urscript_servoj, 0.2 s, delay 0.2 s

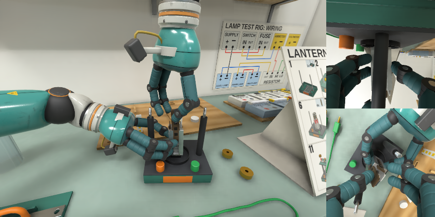R joints 110 54 -101 111 99 -64 53, 424 -105 961, 8 3 -100, 92 38 9, 20, tips 0 -18 144, 12 19 145, -12 18 145. L joints 62 31 -64 76 -48 50 7, 426 -104 890, -24 -90 -37, 97 -26 0, 26, tips 0 23 146, 12 -21 146, -12 -20 147. Torso joints 485. Base. Head -16 24. Camera 197 -25 1077, 88 -25 -41, -27 -96 0
servoj([1.9184, 0.9413, -1.7599, 1.9434, 1.7232, -1.1168, 0.9323]) # right
rq_move(215) # right
set_thumb([0.000, -0.018, 0.144]) # right
set_index([0.012, 0.019, 0.145]) # right
set_middle([-0.012, 0.018, 0.145]) # right
servoj([1.0763, 0.5386, -1.1173, 1.3301, -0.8442, 0.8797, 0.1251]) # left
rq_move(203) # left
set_thumb([0.000, 0.023, 0.146]) # left
set_index([0.012, -0.021, 0.146]) # left
set_middle([-0.012, -0.020, 0.147]) # left
set_torso([0.485])
set_base([0.000, 0.000, 0.0000])
set_head([-0.2780, 0.4185])

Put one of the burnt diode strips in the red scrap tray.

servoj([1.9195, 0.9501, -1.7607, 1.9577, 1.7187, -1.1162, 0.9384]) # right
rq_move(219) # right
set_thumb([0.000, -0.017, 0.142]) # right
set_index([0.012, 0.020, 0.145]) # right
set_middle([-0.012, 0.019, 0.145]) # right
servoj([1.0749, 0.5373, -1.1181, 1.3322, -0.8458, 0.8813, 0.1216]) # left
rq_move(233) # left
set_thumb([0.000, 0.009, 0.141]) # left
set_index([0.012, -0.011, 0.143]) # left
set_middle([-0.012, -0.013, 0.145]) # left
set_head([-0.2768, 0.4185])
